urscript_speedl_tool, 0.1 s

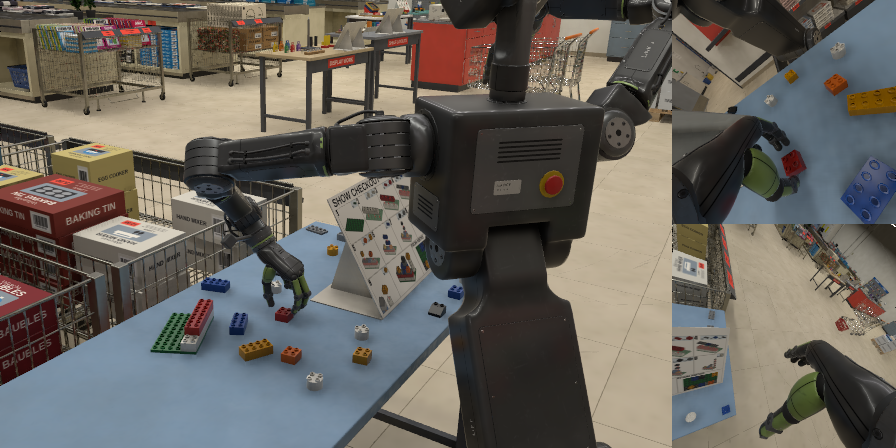R 406 253 1690, 0 100 0, -29 0 96, 96, tips 15 -12 123, 21 106 124, 4 106 125, -13 107 122, -28 104 102. L -103 710 1377, 0 100 0, -92 0 38, 46, tips 15 -16 124, 24 -77 125, 6 -78 125, -10 -40 66, -21 -39 60. Base. Camera 748, 1 35 94, 100 -2 0

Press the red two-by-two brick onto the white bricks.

speedl(in_tool([-0.001, 0.004, 0.002, 0.00, 0.00, 0.00]), a=5) # right
rq_move(0) # right
set_thumb([0.000, 0.000, 0.000]) # right
set_index([0.000, 0.000, 0.000]) # right
set_middle([0.000, 0.000, 0.000]) # right
set_ring([0.000, 0.000, 0.000]) # right
set_little([0.000, 0.000, 0.000]) # right
speedl(in_tool([-0.002, 0.003, 0.055, -0.01, -0.04, 0.00]), a=5) # left
rq_move(131) # left
set_thumb([0.000, 0.000, 0.000]) # left
set_index([0.000, 0.000, 0.000]) # left
set_middle([0.000, 0.000, 0.000]) # left
set_ring([0.000, 0.000, 0.000]) # left
set_little([0.000, 0.000, 0.000]) # left
set_base([0.000, 0.000, 0.00])
